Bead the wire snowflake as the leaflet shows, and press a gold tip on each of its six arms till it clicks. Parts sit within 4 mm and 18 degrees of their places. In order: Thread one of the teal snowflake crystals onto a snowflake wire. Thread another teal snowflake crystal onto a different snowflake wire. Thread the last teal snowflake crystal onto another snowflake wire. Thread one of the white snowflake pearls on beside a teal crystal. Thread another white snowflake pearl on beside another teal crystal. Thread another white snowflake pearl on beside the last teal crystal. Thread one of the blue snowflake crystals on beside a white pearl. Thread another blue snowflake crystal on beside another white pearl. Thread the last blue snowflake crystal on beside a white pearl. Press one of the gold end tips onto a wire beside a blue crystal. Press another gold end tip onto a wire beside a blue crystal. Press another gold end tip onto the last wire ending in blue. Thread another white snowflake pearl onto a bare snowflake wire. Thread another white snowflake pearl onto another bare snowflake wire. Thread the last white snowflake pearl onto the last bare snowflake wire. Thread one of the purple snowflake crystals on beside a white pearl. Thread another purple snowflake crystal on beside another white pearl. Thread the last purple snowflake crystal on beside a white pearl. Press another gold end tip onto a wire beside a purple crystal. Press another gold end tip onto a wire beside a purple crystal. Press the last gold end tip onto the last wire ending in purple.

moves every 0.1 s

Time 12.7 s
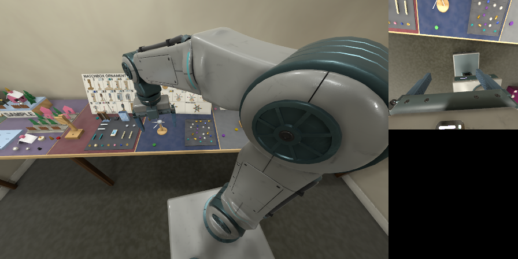C549 R468593337500600500598500521110e529519276

hold
B505500500
B518500500
B534500500
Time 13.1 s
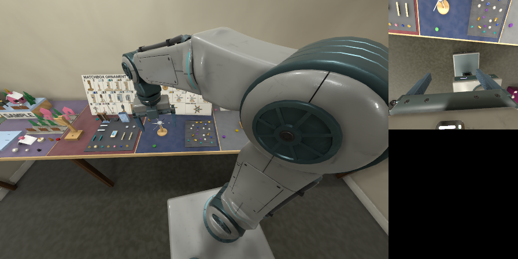C549 R468593337500600500598500521110e529519275

B543500500
B542500500
B531500500
B514500500
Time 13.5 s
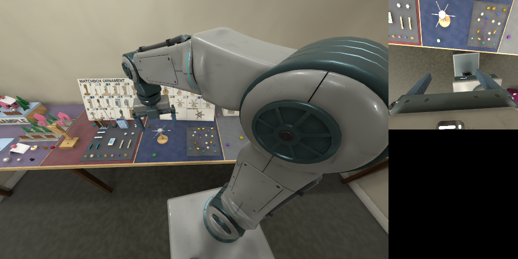C549 R468594336501600500598500521110e529519274

hold
hold
hold
hold
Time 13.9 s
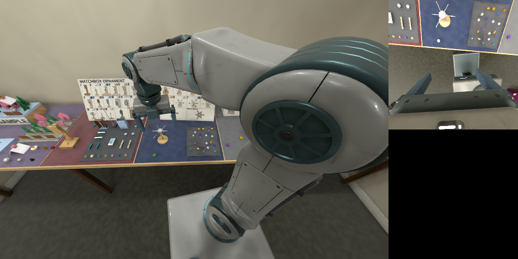C549 R468594337500600500598500521110e529519275

hold
hold
hold
R505505502500497500460
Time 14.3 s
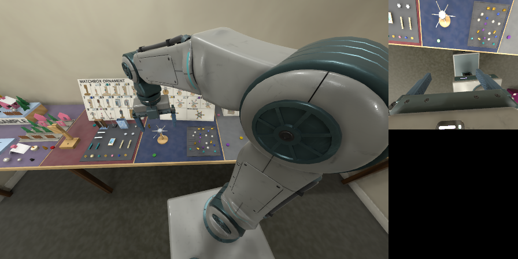C549 R468594337500600500598500522110e529519276

R511512504500493500460
R521523508500488500460
R529533511500483500460
R535540513500480500460
